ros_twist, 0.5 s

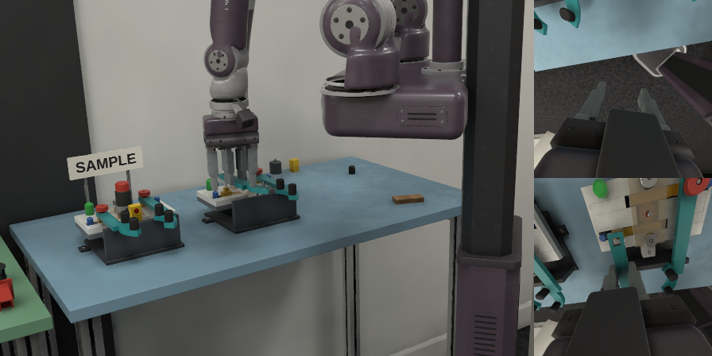R 394 -50 117, 1 0 -100, -64 -77 -1, 21. L 300 182 180, 1 0 -100, -87 -50 -1, 60. Base. Camera -185 1296 527, 34 -90 -27, -94 -34 -5

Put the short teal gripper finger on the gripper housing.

right_twist: {linear: {x: 0.001, y: -0.006, z: -0.019}, angular: {x: 0.00, y: 0.00, z: 0.00}}
right_gripper: {position: 0.000}
left_twist: {linear: {x: 0.000, y: 0.000, z: 0.000}, angular: {x: 0.00, y: 0.00, z: 0.00}}
left_gripper: {position: 0.060}
cmd_vel: {linear: {x: 0.000, y: 0.000}, angular: {z: 0.000}}
